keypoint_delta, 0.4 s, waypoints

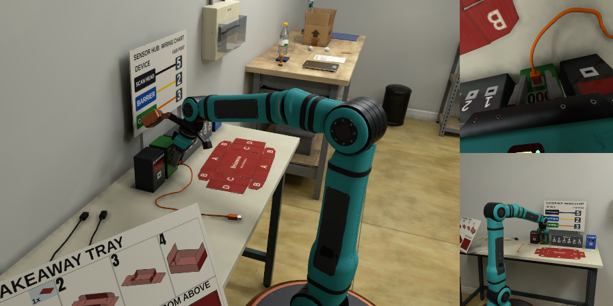R -153 708 1312, -33 94 12, -34 0 -94, 34. Base. Camera 767, 2 45 89, 100 -5 0

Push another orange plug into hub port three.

R520472474519501511499501521 B500500500
